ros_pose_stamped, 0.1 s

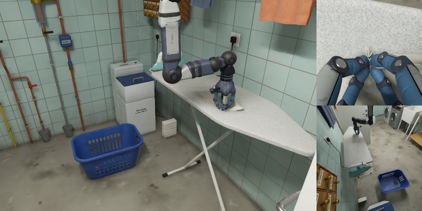R 231 -133 896, 0 -1 -100, 73 68 0, 7, tips 0 -10 147, 13 0 148, 1 13 147, -11 1 148. Base. Camera -662 -754 1466, 54 70 -47, 79 -62 -2
pose: {position: {x: 0.2309, y: -0.1333, z: 0.8962}, orientation: {x: 0.400, y: 0.916, z: -0.002, w: 0.002}}
gripper: {position: 0.0070}
thumb: {thumb_x: 0.0000, thumb_y: -0.0103, thumb_z: 0.1474}
index: {index_x: 0.0127, index_y: 0.0003, index_z: 0.1476}
middle: {middle_x: 0.0005, middle_y: 0.0127, middle_z: 0.1470}
ring: {ring_x: -0.0108, ring_y: 0.0006, ring_z: 0.1477}
base: {forward: 0.0000, left: 0.0000, turn_left: 0.000}

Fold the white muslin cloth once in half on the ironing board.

pose: {position: {x: 0.2292, y: -0.1322, z: 0.8933}, orientation: {x: 0.400, y: 0.917, z: -0.002, w: -0.001}}
gripper: {position: 0.0000}
thumb: {thumb_x: 0.0000, thumb_y: -0.0006, thumb_z: 0.1426}
index: {index_x: -0.0008, index_y: 0.0004, index_z: 0.1407}
middle: {middle_x: -0.0004, middle_y: -0.0002, middle_z: 0.1411}
ring: {ring_x: 0.0012, ring_y: 0.0005, ring_z: 0.1411}
base: {forward: 0.0000, left: 0.0002, turn_left: 0.000}
